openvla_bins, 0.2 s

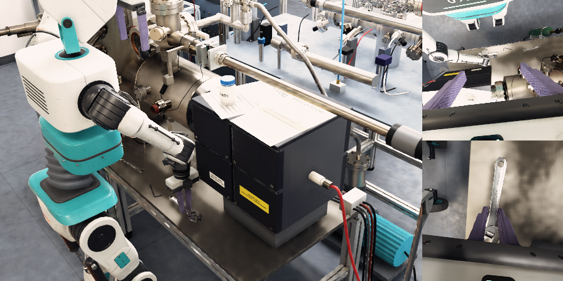R -105 274 2005, 5 84 54, 78 -37 51, 23. L -254 -328 1626, 6 84 54, -62 -39 68, 128. Camera 1338, -5 -84 -54

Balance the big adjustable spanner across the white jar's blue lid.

128 127 127 128 128 128 0 128 128 128 128 128 128 255
